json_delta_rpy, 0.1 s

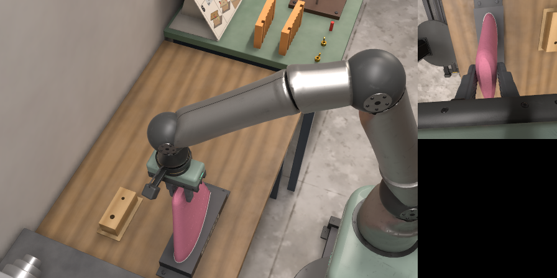R 493 178 1044, -4 -2 -100, 100 0 -4, 28. Base. Camera 221 639 1985, 24 -53 -81, -92 -38 -2

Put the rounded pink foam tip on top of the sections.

{"arm": {"position": {"x": -0.7, "y": -1.2, "z": 0.1}, "grip": 0.00}}
